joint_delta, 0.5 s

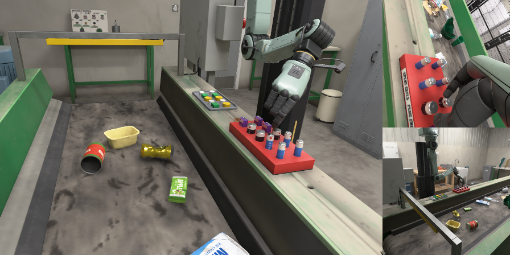R joints -89 1 110 -35 -93 35, 201 424 290, 16 -21 -97, 75 67 -2, 20, tips 20 29 148, 20 83 150, 8 52 90, -13 48 80. Torso joints 827. Base. Camera 681 1051 590, -30 -86 -41, -95 30 5

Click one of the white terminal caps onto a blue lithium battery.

R501506522499477483499t500501500i500497499m499500500r500501500 B500500500
